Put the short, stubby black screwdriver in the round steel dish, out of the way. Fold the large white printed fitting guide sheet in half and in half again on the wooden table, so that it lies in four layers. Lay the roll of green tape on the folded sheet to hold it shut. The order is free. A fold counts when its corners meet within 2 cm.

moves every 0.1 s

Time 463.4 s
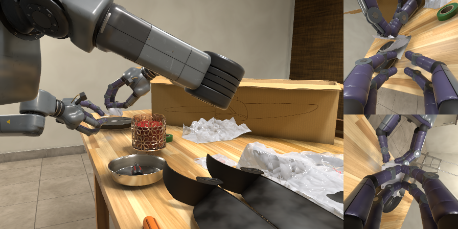C510 R442537520424562521440421517000t522494676i522507677m478509678r478493677e523509406 L429554515552538577548562437016t522518676i522482676m478483676r478518676e289541460

L503500498498498496500
hold
hold
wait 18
Lt500496500i500504500m500505500r500496500
L499499501t500495500i500505500r500495500
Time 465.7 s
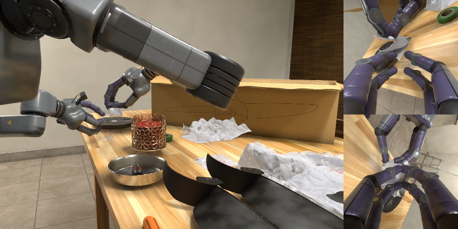C510 R442537520424562521440421517000t522494676i522507677m478509678r478493677e523509406 L430554515552537577550560437013t522516676i522484676m478485676r478516676e290542459

L499498502t500495500i500505500m500506500r500495500
L499499502t500495500i500505500m500506500r500495500
L499499502t500495500i500505500m500506500r500495500
L499499502t500495500i500505500m500506500r500495500
Lt500495500i500506500m500506500r500495500
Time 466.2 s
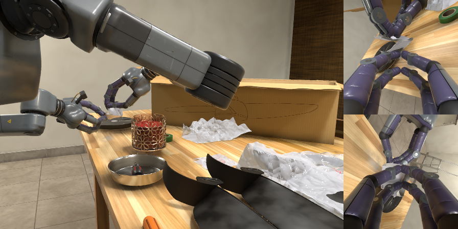C510 R442537520424562521440421517000t522494676i522507677m478509678r478493677e523509406 L429554516552537577550560437000t522509676i522491676m478492677r478510676e289542459

L500499501t500495500i500506500m500506500r500494500
Lt500494499i500507499m500506499r500494499
Lt500496499i500505499m500504499r500495499
Lt500490495i500515493m500515493r500486493
Lt500483491i500525487m500525487r500476488
Lt500478488i500532482m500532481r500469482
Lm500531482r500470483
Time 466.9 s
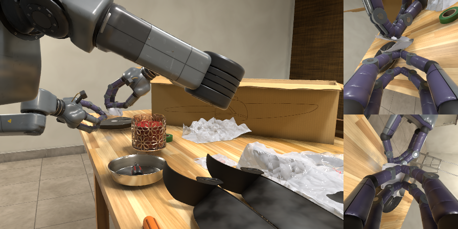C510 R442537520424562521440421517000t522494676i522507677m478509678r478493677e523509406 L429553516552537577550560437000t522506676i522492677m478495677r478508677e289542459

hold
hold
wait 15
R502501499500500501500 L497500501501501501500
R504502498 L495501502502502503500
R505502498501500501500 L494501502503502504500
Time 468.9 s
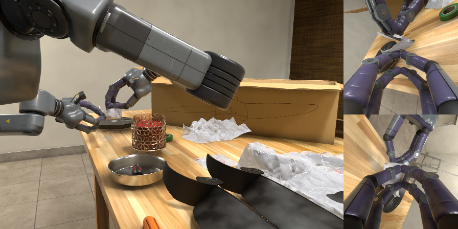C510 R443538520424561521441421516000t522494676i522507677m478509678r478493677e523509405 L428554517552537577547563438000t522506676i522492677m478495677r478508677e288540460

R505502499501500502500 L494500503503501503500
R505502498 L494501503503501503500e493493507
R504502498500500501500 L494501502503502503500e493493507
R504502499500500501500 L494500502502502503500e493493504
R505502499500500502500 L494501502502502503500
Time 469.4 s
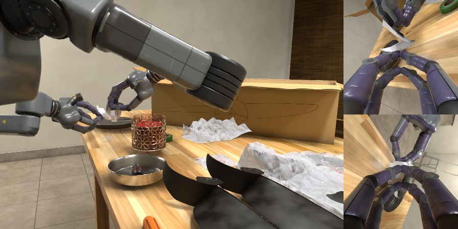C510 R446539519422559521443419516000t522494676i522507677m478509678r478493677e523509403 L424554518553536577541568440000t522506676i522492677m478495677r478508677e284537463

R505501498501500502500 L494501503503501503500
R504502498 L494502503503501504500
L494501503503502504500
R501501500 L494501503503502503500
L494501502503501503500
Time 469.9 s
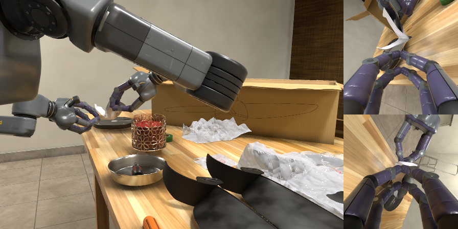C510 R447540519421558522444418515000t522494676i522507677m478509678r478493677e524509401 L421555520553535577535574443000t522506676i522492677m478495677r478508677e280533464

L494501502503501503500
L494500503503502503500
L494500503503502503500
L494501503502501503500
L495501502502501503500
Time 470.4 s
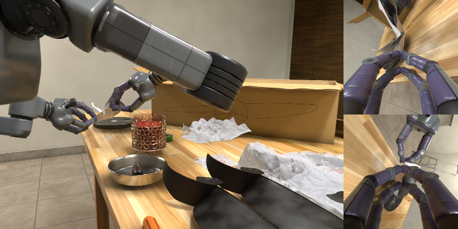C510 R447540518421558522444418515000t522494676i522507677m478509678r478493677e524509401 L418555521553534578529579446000t522506676i522492677m478495677r478508677e277529465

L497500501
hold
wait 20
L499501500
R501499500
L499501499
